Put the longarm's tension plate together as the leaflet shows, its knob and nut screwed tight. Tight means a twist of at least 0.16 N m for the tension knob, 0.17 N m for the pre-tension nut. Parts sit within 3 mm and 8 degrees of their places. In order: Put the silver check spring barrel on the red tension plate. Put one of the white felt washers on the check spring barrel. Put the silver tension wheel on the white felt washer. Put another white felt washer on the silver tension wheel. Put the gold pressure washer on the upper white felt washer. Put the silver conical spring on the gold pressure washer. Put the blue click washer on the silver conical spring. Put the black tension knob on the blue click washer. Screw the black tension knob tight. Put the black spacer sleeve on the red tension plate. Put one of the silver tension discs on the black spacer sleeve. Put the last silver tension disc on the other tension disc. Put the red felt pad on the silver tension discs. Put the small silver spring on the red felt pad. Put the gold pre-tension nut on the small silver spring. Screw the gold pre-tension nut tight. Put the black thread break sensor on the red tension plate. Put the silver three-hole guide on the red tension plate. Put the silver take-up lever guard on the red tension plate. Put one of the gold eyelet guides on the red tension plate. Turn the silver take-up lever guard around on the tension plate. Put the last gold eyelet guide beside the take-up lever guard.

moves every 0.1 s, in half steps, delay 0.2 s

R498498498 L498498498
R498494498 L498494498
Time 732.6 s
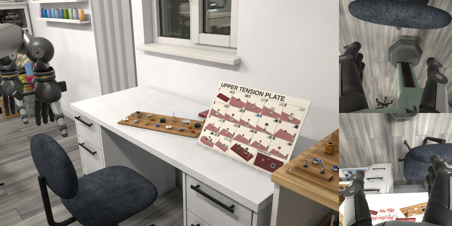C522 R406593472500600500433500575126t500425645i523574647m500574647r477574647e393527398 L350604529500600500567500426126t500576645i523426647m500426647r477426647e275534530

R500484498e500486504 L500482498e504484500
R500470498e504470502 L500468498e504468502
R498454498e502458502 L500456498e504458500
R498446498e494454506 L498446498e504454496
R498448498e494454506 L498446498e504454496
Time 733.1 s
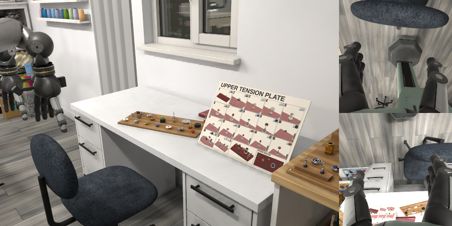C522 R406588472500600500433500575126t500425645i523574647m500574647r477574647e393523398 L350599529500600500567500426126t500576645i523426647m500426647r477426647e275530530

R498454498e498458504 L498454498e504458498
R500458498e500460504 L500460498e504460500
R500458498e500460504 L500458498e504460500
R498458498e500460502 L498458498e504460502
R498460498e502460502 L498460498e502460502
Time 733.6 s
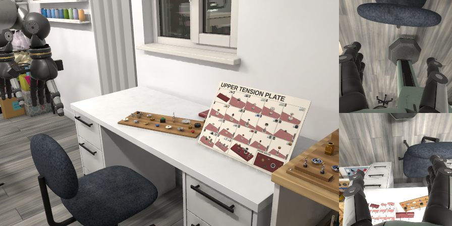C522 R406575472500600500433500575126t500425645i523574647m500574647r477574647e392511399 L350586529500600500567500426126t500576645i523426647m500426647r477426647e275518529

R500462498e504460502 L498462498e502460504
R500468498e510464500 L500468498e502464508
R498482498e510478502 L500482498e502478506
hold
hold
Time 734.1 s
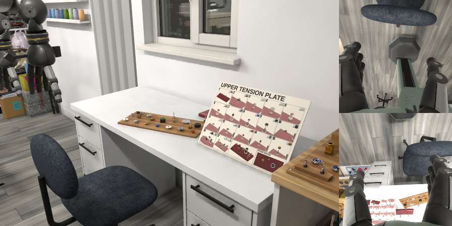C522 R406565472500600500433500575126t500425645i523574647m500574647r477574647e392500398 L350577529500600500567500426126t500576645i523426647m500426647r477426647e275507530

hold
hold
hold
B502498497
B508494489
B516489478
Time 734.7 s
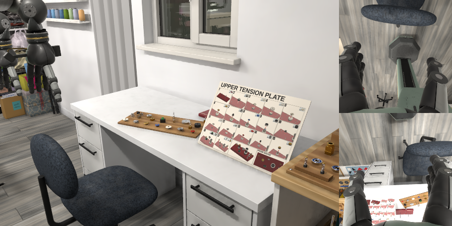C522 R406565472500600500433500575126t500425645i523574647m500574647r477574647e393499398 L350576529500600500567500426126t500576645i523426647m500426647r477426647e275506530

B524483467
B532477456
B537472447
B542467439
B547463433
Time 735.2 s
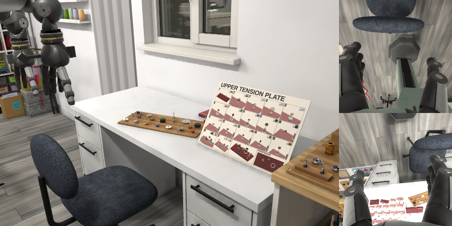C522 R422565463500600500441500581126t500425645i523574647m500574647r477574647e403500390 L372577524500600500559500419126t500576645i523426647m500426647r477426647e299506532

B551460427
B551459424
B553457421
B554457422
R498498494 B553459424
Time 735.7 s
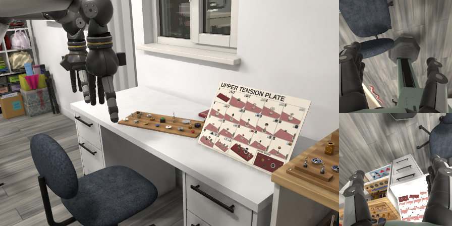C522 R462565429500600500464500593126t500425645i523574647m500574647r477574647e424499364 L430577502500600500537500407126t500576645i523426647m500426647r477426647e360506528

B550461427
B547463431
B542467438
B537471446
B531477455
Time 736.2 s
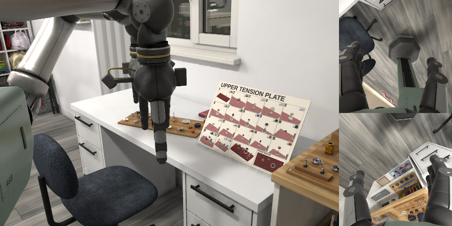C522 R494565382500600500491500600126t500425645i523574647m500574647r477574647e439499330 L483577461499600500509500400126t500576645i523426647m500426647r477426647e423506506

B525482466
B517488476
B509494487
hold
hold
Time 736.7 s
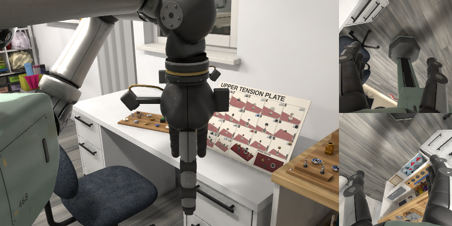C522 R505565352500600501507499600126t500425645i523574647m500574647r477574647e443499310 L506576432499600500494500400126t500576645i523426647m500426647r477426647e454506487

hold
hold
hold
hold
hold
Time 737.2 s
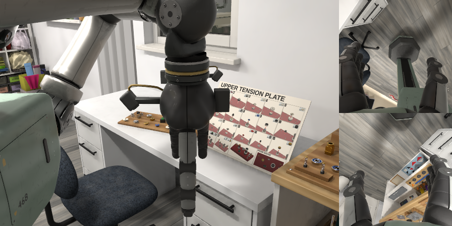C522 R505565352500600500508500600126t500425645i523574647m500574647r477574647e443499310 L507576431500600500493500400126t500576645i523426647m500426647r477426647e456506486

hold
hold
hold
hold
L498502498498500500500
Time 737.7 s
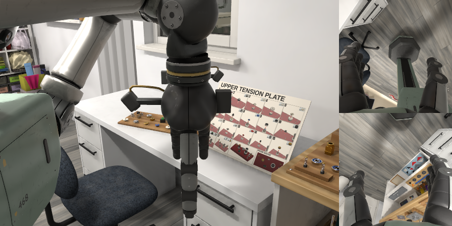C522 R505565352500600500508500600126t500425645i523574647m500574647r477574647e443499310 L507576431500600500493500400126t500576645i523426647m500426647r477426647e456506486

L498504494496500502500
L498508492494502504500
L498512488492502506500
L497518484488502508500
L497520482486502510500
L495522480482502513500
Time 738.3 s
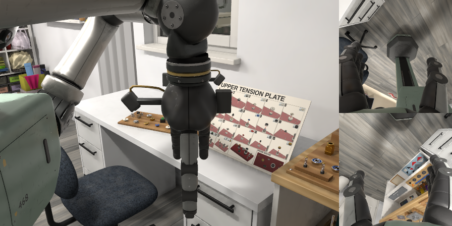C522 R505565352500600500508500600126t500425645i523574647m500574647r477574647e443499310 L507578429497600496492496400126t500576645i523426647m500426647r477426647e458508487

L493524478480502513500
L493526476478502515500e521532523
L493526474477502517500e521536523
L491526474473502519500e523544529
L491526474471502519500
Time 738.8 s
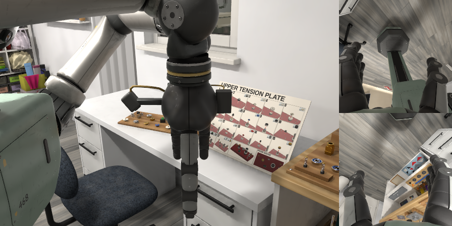C522 R505565352500600500508500600126t500425645i523574647m500574647r477574647e443499309 L506585423484597480492479403126t500576645i523426647m500426647r477426647e463516492

L489524474469502521500
L487522476469500523500
L489520480467500523500
L489520484465498523500e509566538
L490516490465498525500e503566540
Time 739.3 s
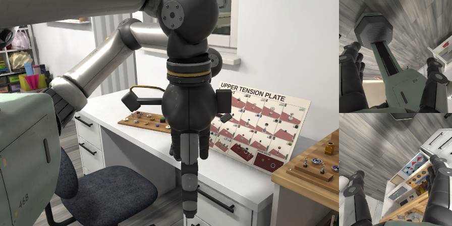C522 R505565352500600500507500600126t500425645i523574647m500574647r477574647e443499309 L503592416466583456497453412126t500576645i523426647m500426647r477426647e469530501

L488514496465496525500e499572540
L490512502463496525500e493576542
L490512510463494523500e485576543
L493510518463492523500e477576543
L493510528465492523500
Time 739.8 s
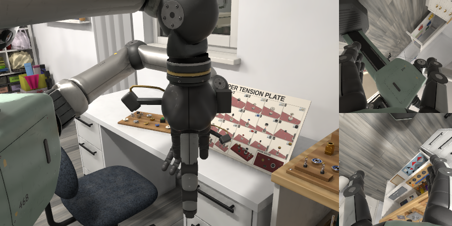C522 R505565352500600500508500600126t500425645i523574647m500574647r477574647e443499310 L501596413451555432513428432126t500576645i523426647m500426647r477426647e469549512

L491514538465492521500
L492516546467490519500
L488518556469490519500
L484520565471488517500
L478522571472488515500
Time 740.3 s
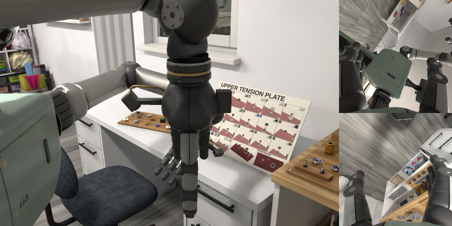C522 R505565352500600500508500600126t500425645i523574647m500574647r477574647e443499309 L499599422449519416533415460126t500576645i523426647m500426647r477426647e460568524

L473524577476488511500
L467528581480486509500
L459528585484486509500
L451528588488488506500
L443526588492488504500
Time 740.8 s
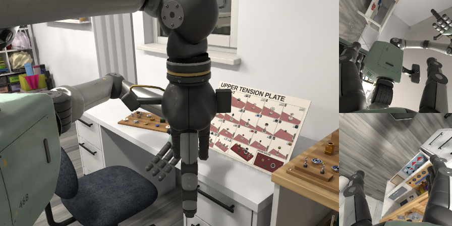C522 R505565352500600500508500600126t500425645i523574647m500574647r477574647e443499309 L494605442459492409548413486126t500576645i523426647m500426647r477426647e441579533

L435524586496488504500
L429524586502490502500
L429524584508486500500e436460504
L437524588516478497500
L453526600526464495500
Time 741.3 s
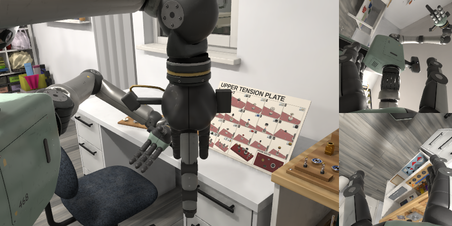C522 R505565352500600500508500600126t500425645i523574647m500574647r477574647e443499309 L478612467471486405552415496126t500576645i523426647m500426647r477426647e419574538

L476526617536448491500
L501518642545432484500e441418478
L516504670555422480500e453414472
L514484690559422478500e461410465
L501464700561424478500e469412461
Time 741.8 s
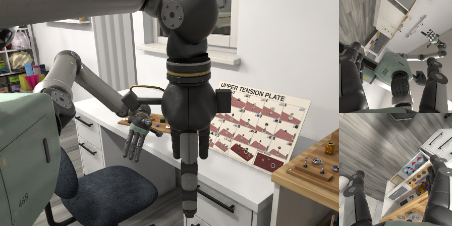C522 R505565352500600500507500600126t500425645i523574647m500574647r477574647e443499309 L471619498512515402548413493126t500576645i523426647m500426647r477426647e401554535

L477450699559428484500e483414459
L452448684554436498500e500420456
L435460646541448515500e521430463
L425486603523456527500e535446473
L420510571507462536500e545460482
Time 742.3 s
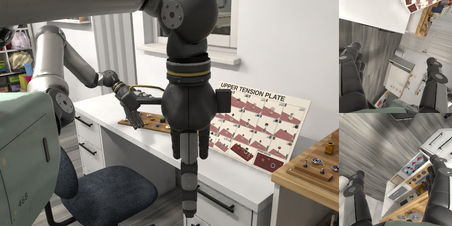C522 R505565352500600500507500600126t500425645i523574647m500574647r477574647e443499309 L469611552569552451546415475126t500576645i523426647m500426647r477426647e395530524

L418524549499466540500e550474488
L415528535495468540500e550480490
L415524525495470540500e550484492
L415516521495470540500e550488494
L417510519495470538500e548492496
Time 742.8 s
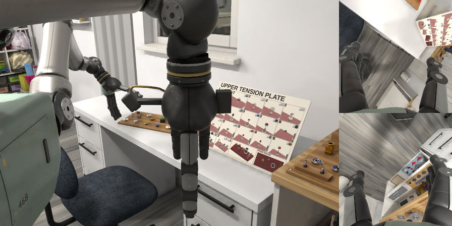C522 R505565352500600500508500600126t500425645i523574647m500574647r477574647e443500310 L448614572560577479577438489126t500576645i523426647m500426647r477426647e406520519

L421502519497472534500e544496496
L427498517499474532500e542498497
L430494514501476530500e542498497
L434488512501478528500e540500497
L440484510501480526500e536502497
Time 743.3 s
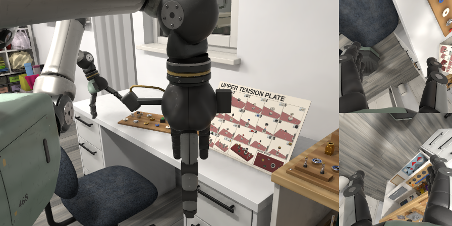C522 R505565352500600500507500600126t500425645i523574647m500574647r477574647e443500310 L425617578535593489593467515126t500576645i523426647m500426647r477426647e418518517

L446482508503480524500e534502495
L452480508505482522500e532502495
L458482507503484518500e526504497
L464482507503486516500e522504499
L468484505502490514500e520504499
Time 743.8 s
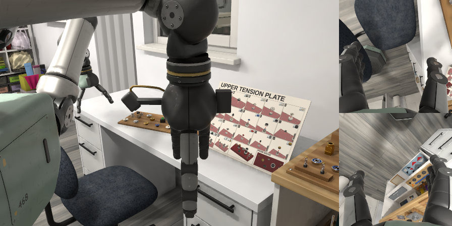C522 R505565352500600500508500600126t500425645i523574647m500574647r477574647e443500310 L410613582513599496594489533126t500576645i523426647m500426647r477426647e427518516

L474486503504492512500e518504497
L480488501502492508500e514502500
L486490500502494506500e508502500
L490492500e506502500
hold
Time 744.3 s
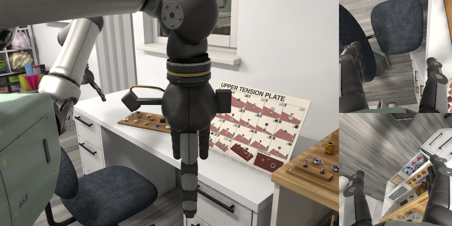C522 R505565352500600500508500600126t500425645i523574647m500574647r477574647e443499310 L402610583502600499591499542126t500576645i523426647m500426647r477426647e432518515

hold
hold
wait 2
L496498498
L496496496
hold
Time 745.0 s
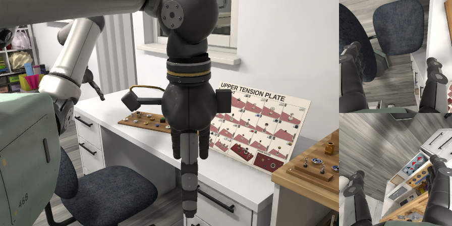C522 R505565352500600500508500600126t500425645i523574647m500574647r477574647e443499310 L401609583500600500590500543126t500576645i523426647m500426647r477426647e433518515

hold
hold
B502502500
B507508499
B514516498
B522524498
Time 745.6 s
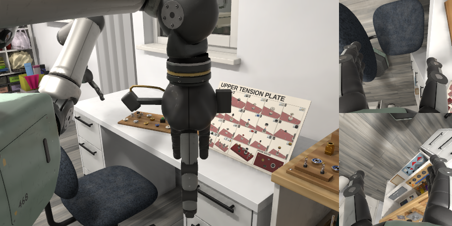C522 R505565352500600500508500600126t500425645i523574647m500574647r477574647e444499310 L401608583500600500590500543126t500576645i523426647m500426647r477426647e433518515

B528531498
B533537497
B538541496
B542546496
B543548496
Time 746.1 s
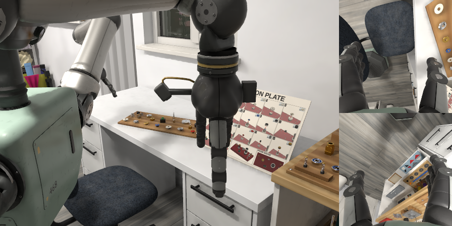C522 R519565364500600500508500600126t500425645i523574647m500574647r477574647e456499322 L416609596500600500591500542126t500576645i523426647m500426647r477426647e447518528

B545549495
B545549495
B545549496
B542546496
B538542496
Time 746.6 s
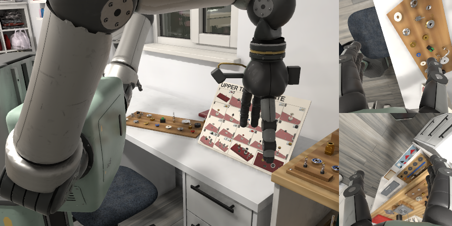C522 R544565386500600500510500599126t500425645i523574647m500574647r477574647e481499345 L445609620500600500591500541126t500576645i523426647m500426647r477426647e475518551

B533536497
B528531497
B522524498
B515517498
B508509499
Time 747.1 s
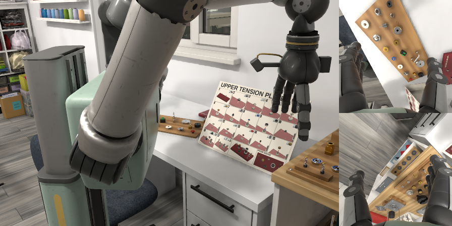C522 R565565404500600500511500599126t500425645i523574647m500574647r477574647e501499364 L470609640500600500592500539126t500576645i523426647m500426647r477426647e499518570

hold
hold
hold
hold
hold
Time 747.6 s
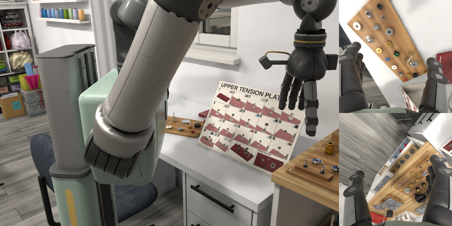C522 R570565408500600500512500599126t500425645i523574647m500574647r477574647e506499368 L475608643500600500592500539126t500576645i523426647m500426647r477426647e504518574

hold
hold
hold
hold
hold
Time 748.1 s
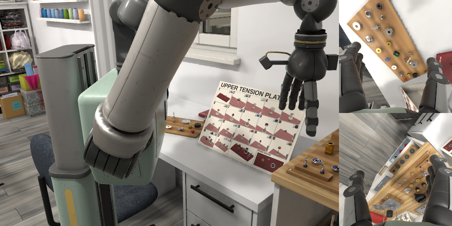C522 R570565408500600500512500599126t500425645i523574647m500574647r477574647e506499368 L475609644500600500592500539126t500576645i523426647m500426647r477426647e504518574

Li500498499r500498499
Li500491496r500491496
Li500483491r500483491
Li500481489r500481489
Li500481487r500481487
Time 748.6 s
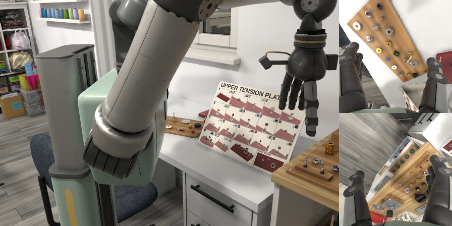C522 R570565408500600500512500599126t500425645i523574647m500574647r477574647e506499368 L475609644500600500592500539126t500576645i523421644m500426647r477421644e504518574

Li500486490r500486490
Li500492494r500492494
hold
hold
L496506498t500496500m500504500
L494514498t500493500m500507500
